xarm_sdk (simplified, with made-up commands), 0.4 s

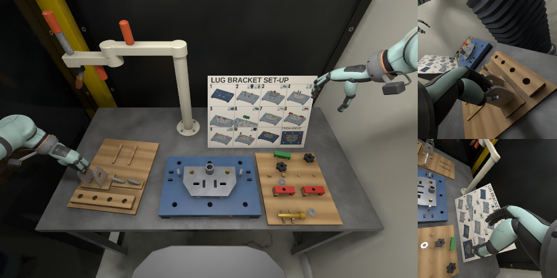R 481 -314 353, -1 0 -100, 76 65 -1, 60, tips 13 3 104, 18 76 105, 3 76 105. L 418 447 99, 0 1 -100, 12 99 1, 3, tips 13 -32 104, 20 -48 105, 5 -48 105. Base. Head 0 50. Camera 84 1 690, 62 0 -78, 0 -100 0
right.set_servo_cartesian([481.4, -314.2, 353.1, -179.5, -0.1, 130.3])
right.set_gripper_position(635)
right.move_thumb(12.6, 3.0, 104.2)
right.move_index(17.5, 75.6, 105.1)
right.move_middle(3.4, 76.1, 105.2)
left.set_servo_cartesian([418.0, 447.1, 98.7, 179.6, -0.2, 173.2])
left.set_gripper_position(32)
left.move_thumb(12.7, -32.5, 104.4)
left.move_index(20.1, -48.2, 105.3)
left.move_middle(5.0, -48.0, 105.4)
base.move(0.0, 0.0, 0.0)
head.move(0.1, 49.9)

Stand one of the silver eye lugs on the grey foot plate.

right.set_servo_cartesian([481.0, -314.4, 353.2, -179.6, -0.2, 130.3])
right.set_gripper_position(633)
right.move_thumb(12.8, 3.1, 104.1)
right.move_index(17.5, 76.0, 105.0)
right.move_middle(3.0, 76.0, 105.2)
left.set_servo_cartesian([418.1, 447.0, 111.4, 179.7, -0.2, 173.2])
left.set_gripper_position(0)
left.move_thumb(14.6, -48.9, 97.5)
left.move_index(18.7, -40.3, 102.3)
left.move_middle(4.6, -40.1, 102.0)
base.move(-0.1, 0.0, 0.0)
